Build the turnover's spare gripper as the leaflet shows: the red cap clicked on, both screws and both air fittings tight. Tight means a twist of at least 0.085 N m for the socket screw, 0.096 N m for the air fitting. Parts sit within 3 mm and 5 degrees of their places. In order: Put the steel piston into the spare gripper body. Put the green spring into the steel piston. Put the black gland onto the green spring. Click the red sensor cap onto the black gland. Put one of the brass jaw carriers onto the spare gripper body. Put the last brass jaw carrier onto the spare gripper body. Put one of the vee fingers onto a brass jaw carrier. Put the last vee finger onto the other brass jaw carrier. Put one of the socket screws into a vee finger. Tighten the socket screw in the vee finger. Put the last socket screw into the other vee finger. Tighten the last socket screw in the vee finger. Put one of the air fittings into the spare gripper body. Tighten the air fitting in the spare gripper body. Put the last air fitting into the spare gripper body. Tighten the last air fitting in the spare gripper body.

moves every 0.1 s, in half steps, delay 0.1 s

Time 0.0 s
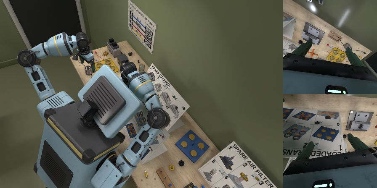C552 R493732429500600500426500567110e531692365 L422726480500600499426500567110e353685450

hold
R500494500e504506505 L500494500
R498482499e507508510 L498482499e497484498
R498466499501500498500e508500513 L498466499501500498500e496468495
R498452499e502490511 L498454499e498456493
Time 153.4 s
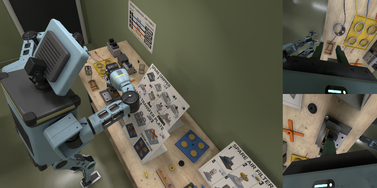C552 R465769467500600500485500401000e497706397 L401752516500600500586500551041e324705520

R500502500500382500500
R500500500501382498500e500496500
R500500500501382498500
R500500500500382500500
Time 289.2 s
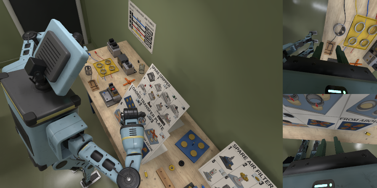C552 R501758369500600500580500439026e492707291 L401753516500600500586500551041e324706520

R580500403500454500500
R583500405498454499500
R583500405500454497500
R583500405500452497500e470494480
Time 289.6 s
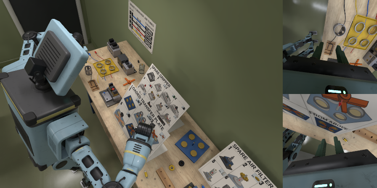C552 R519757348500600500595501469026e480703280 L401753516500600500586500551041e324706520

R583500405498452499500e479502484
R584500408498452499500
R585500406498452499500
R582504407498454499500
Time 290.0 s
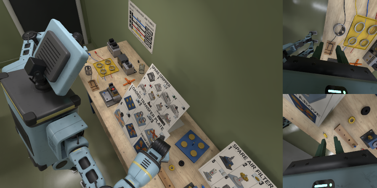C552 R535757330500600501600500500026e478703278 L401752516500600500586500551041e324705520

R583500405500454497500
R584504408498452499500
R579512414498454499500
R559536437498466499500
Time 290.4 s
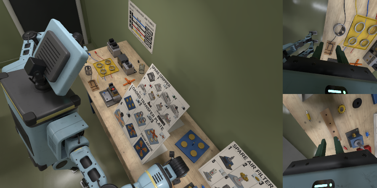C552 R555758306499600500592500538026e483704282 L401753516500600500586500551041e324705520

R536556462498480499500
R518556486498490499500
R506544499
R500524503
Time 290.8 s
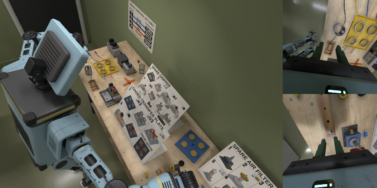C552 R562767299499600500586500550026e487706285 L401753516500600500586500551041e324705520

hold
hold
R500500500
R500502500500500500503
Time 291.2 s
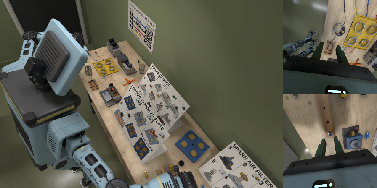C552 R562770299500600500586500551026e487706285 L401753516500600500586500551041e324705520

R500512500
R502526501500498500500
R502542501
R502552501500498500500
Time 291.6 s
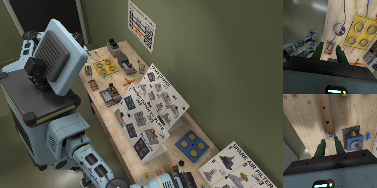C552 R562774299500600500586500551029e488707286 L401753516500600500586500551041e324705520

R500550500
R500540500
R500528500
R500518500
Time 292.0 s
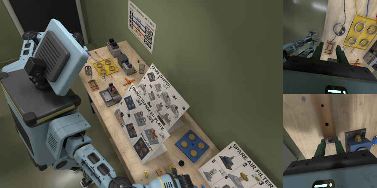C552 R562784299500600500586500552029e489708288 L401753516500600500586500551041e324705520

R500508500
hold
hold
hold
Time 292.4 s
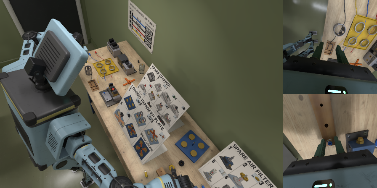C552 R562786299500600500586500552029e489708288 L401753516500600500586500551041e324705520

hold
R500500500500500500471
hold
hold
hold
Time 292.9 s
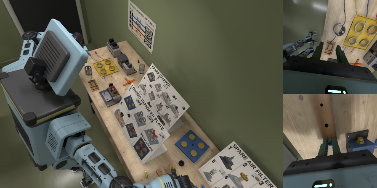C552 R562786299500600500586500552014e489708288 L401753516500600500586500551041e324705520

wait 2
R500474500
R500446500
R500420500
R498404503
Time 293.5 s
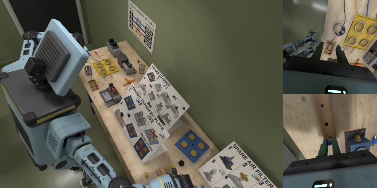C552 R562778299500600500585500552014e488706286 L401753516500600500586500551041e324705520

R486396515500494500500e482490484
R470398532500486500500e479494481
R443432557500476500500
R423472580500466500500
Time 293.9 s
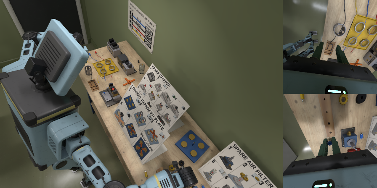C552 R557757304501600500582499558014e482704281 L401753516500600500586500551041e324706520

R414494592499462502500
R412500594500462503500
R412502594502460501500e486504489
R410502594502460501500
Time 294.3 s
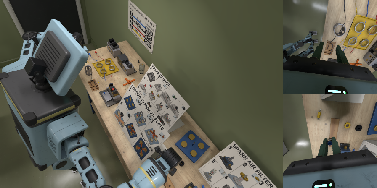C552 R539755324501600499562500578014e477703278 L401753516500600500586500551041e324705520

R410502597500460503500
R411504596500460503500
R410502597502460501500
R410502594500462503500
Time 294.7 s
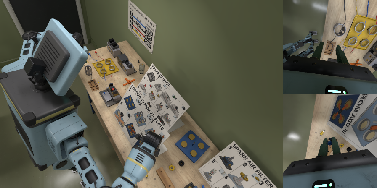C552 R520755344501600499536500593014e480703280 L401753516500600500586500551041e324705520

R410502594500462503500
R411502596502460501500
R415502601502460501500
R421500603500460503500
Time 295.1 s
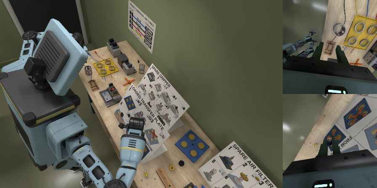C552 R500755364501600500508500600014e493707291 L401753516500600500586500551041e324705520

R430500607500460503500
R438500614500460500500e579524637
R443500613500462500500e566518647
R444500616500462500500e550516655
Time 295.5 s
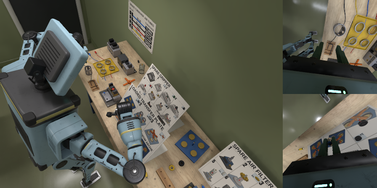C552 R487755385501600500481500598014e506712312 L401753516500600500586500551041e324705520

R442500614502460501500e531516653
R444498616502460501500e515510651
R446502613500462500500e500508644
R444500616500460500500e488488637
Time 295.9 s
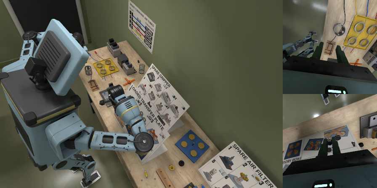C552 R474755413500600499450501587014e513715354 L401753516500600500586500551041e324706520

R442500614502460501500e477474629
R445500614503462500500e468480620
R446502613503460500500
R447506611502462501500
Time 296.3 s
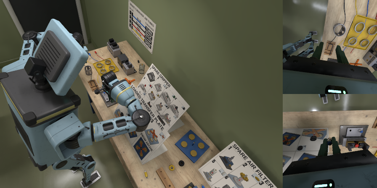C552 R462755439500600499427501568014e506711382 L401753516500600500586500551041e324706520

R456536597502468501500
R465570574501474498500
R483586542503484500500
R496584515
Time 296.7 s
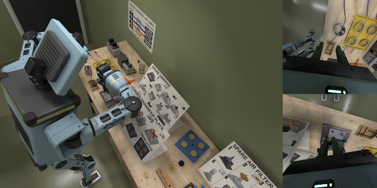C552 R452765457501600499413501550014e497717396 L401753517500600500586500551041e324706520

R503568500502500501500
R504548498
R502524501
R500508500
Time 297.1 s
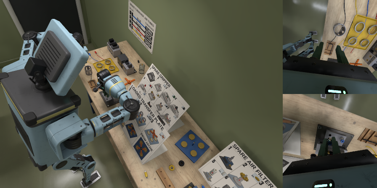C552 R452777458500600500413500549014e497722396 L401753516500600500586500551041e324706520

hold
hold
R500512500
R498522499
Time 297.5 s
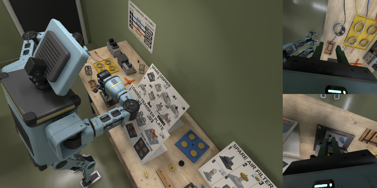C552 R452778458500600500413500549014e496723396 L401753516500600500586500551041e324706520

R498522499
R500516500
hold
R500504500
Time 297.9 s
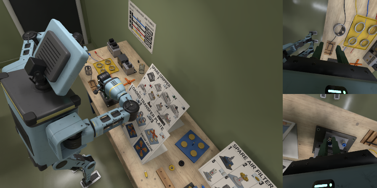C552 R452782458500600500413500549014e496725395 L401753516500600500586500551041e324706520

R500500500
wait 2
R500500500
R500502500
R500504500
R500506500
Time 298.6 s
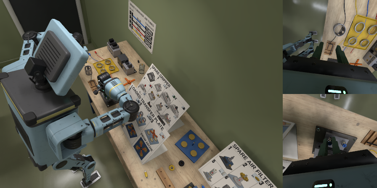C552 R452783458500600500413500549014e496725395 L401753516500600500586500551041e324706520

R500506500
R500506500
hold
hold
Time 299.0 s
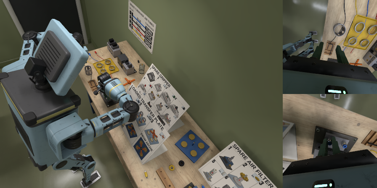C552 R452784458500600500413500549014e496726395 L401753516500600500586500551041e324706520

hold
hold
R501500498
R501502498500508500500
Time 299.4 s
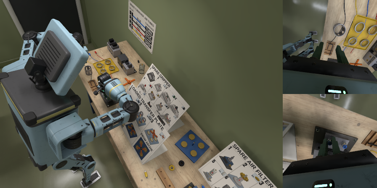C552 R452785458500600500413500549014e496726395 L401753516500600500586500551041e324706520

R501502498500544500500
R501502498499584502500
R501502498499604502500
R500502500500608500500
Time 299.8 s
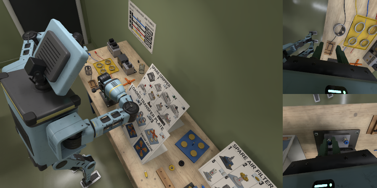C552 R452785458500600500441500581014e496727395 L401753516500600500586500551041e324706520

R500502500500606500500
R500502500499608502500
R500502500499608502500
R500502500502608501500
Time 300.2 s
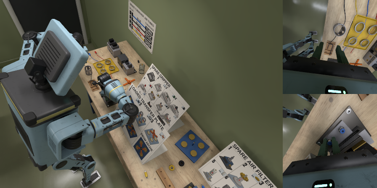C552 R452785458500600500527500596014e494732395 L401753516500600500586500551041e324706520

R500502500502608501500
R500502500502608501500
R500502500500606500500
R500502503499608502500
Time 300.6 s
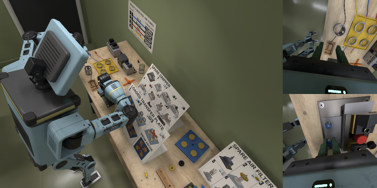C552 R452785458500600500588500547014e493736394 L401753516500600500586500551041e324706520

R500502503502608501500
R502502501502608501500e488532496
R502502501500608500500
R502502501500608500500
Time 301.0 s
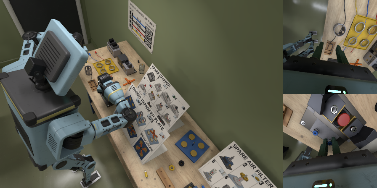C552 R452785458500600500598500478014e492741393 L401753516500600500586500551041e324706520

R502502501500608500500
R502502501500606500500
R502502501500608500500
R502502501500606500500
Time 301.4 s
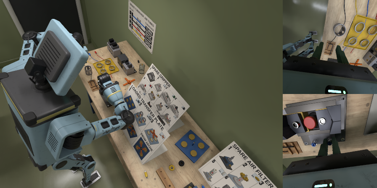C552 R452785458500600500552500414014e488747393 L401753516500600500586500551041e324706520

R504502501502608501500e475536496
R504502501502608501500
R503502500500608500500
R503502500500600500500
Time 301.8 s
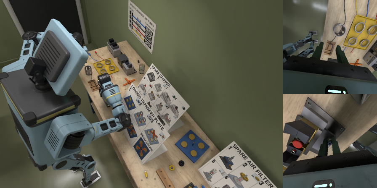C552 R452785458500600500464500407014e482755393 L401753516500600500586500551041e324706520

R503502500500564500500
hold
R503502500500504500500
hold
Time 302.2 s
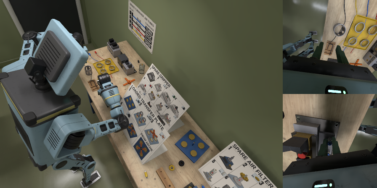C552 R452785458500600500439500421014e480757393 L401753516500600500586500551041e324706520

hold
R503502500500498500510
hold
hold
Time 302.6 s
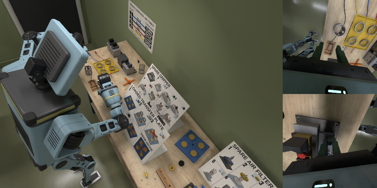C552 R452785458500600500439500421024e480757392 L401753516500600500586500551041e324706520

hold
R500498500500492500500
R497498500500452500500e542450502
R497496500500408500500e574398506
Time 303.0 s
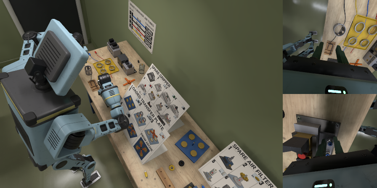C552 R452785458500600500445500416024e480757392 L401753516500600500586500551041e324706520

R503496500500388500500e561402506
R501500498500384500500
R498500499500384500500
R500498500500384500500
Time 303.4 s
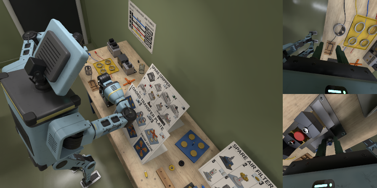C552 R452785458501600500536500407024e492739394 L401753516500600500586500551041e324705520

R500500500500386500500
R500500500500386500500
R500500500500384500500
R500500500500384500500
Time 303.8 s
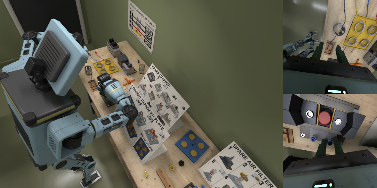C552 R452785458500600500590500457024e494734394 L401753516500600500586500551041e324705520

R500500500500386500500
R502500501500384500500
R500500500500384500500
R500500500501384498500
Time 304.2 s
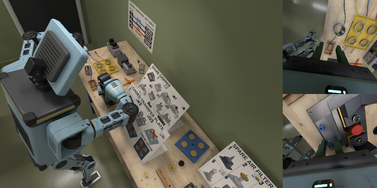C552 R452785458500600500591500542024e495730395 L401753516500600500586500551041e324705520

R500500500501386498500
R500500500500384500500
R500500500500386500500
R500500500498384499500
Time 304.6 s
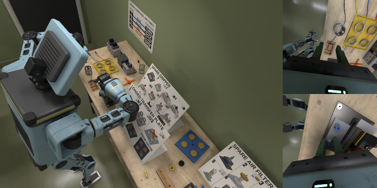C552 R452785458500600500517500599024e496725395 L401753516500600500586500551041e324705520

R500498500498384499500
R500500500500384500500
R500500500500384500500
R500500500500384500500
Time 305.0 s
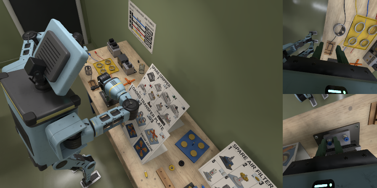C552 R452785458500600500435500576024e496721396 L401753516500600500586500551041e324705520

R499500502500384500500
R500500500500392500500
R500500500500434500500
R500500500500476500500
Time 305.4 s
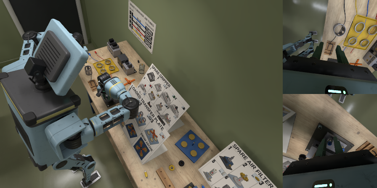C552 R452785458500600500401500517024e496720396 L401753516500600500586500551041e324705520

hold
hold
R500500500500502500475
hold
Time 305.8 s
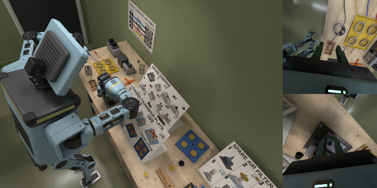C552 R452785458500600500401500512024e496719397 L401753516500600500586500551041e324705520

hold
hold
R500500500500508500500
R500500500500548500500
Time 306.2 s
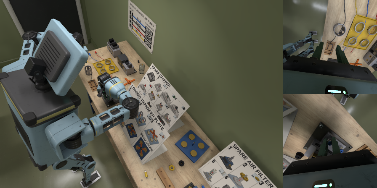C552 R452785458500600500401500515014e496719397 L401753516500600500586500551041e324705520

R500500500500592500500
R500500500500612500500
R500500500500614500500
R500500500500614500500
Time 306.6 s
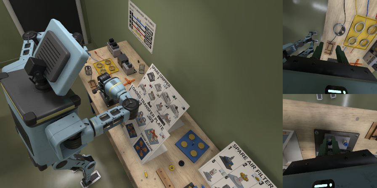C552 R452785458500600500439500579014e496722396 L401753516500600500586500551041e324705520

R500500500502616501500
R500500500502616501500
R500500500500614500500
R499500502502614501500
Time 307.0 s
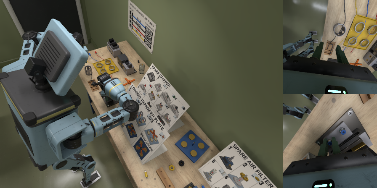C552 R452785458501600500521500598014e496725396 L401753516500600500586500551041e324705520

R499500502502616501500
R499500502502616501500
R499500502502616501500
R499500502502616501500
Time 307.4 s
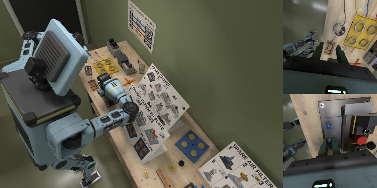C552 R452785458501600500589500546014e495729395 L401753516500600500586500551041e324705520

R499500502502614501500
R499500502502614501500
R499500502502616501500
R499500502502616501500
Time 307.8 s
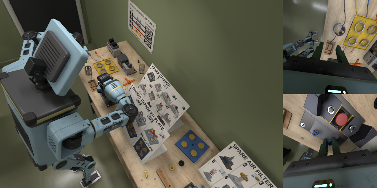C552 R452785458501600500596499472014e494733395 L401753516500600500586500551041e324705520

R499500502502616501500
R500500500502616501500
R500500500502616501500
R500500500502616501500
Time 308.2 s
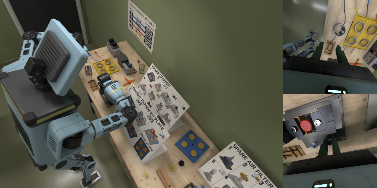C552 R452785458500600500530500405014e492739394 L401753516500600500586500551041e324705520

R500500500502614501500
R500500500502616501500
R500500500500608503500
R500500500499566502500
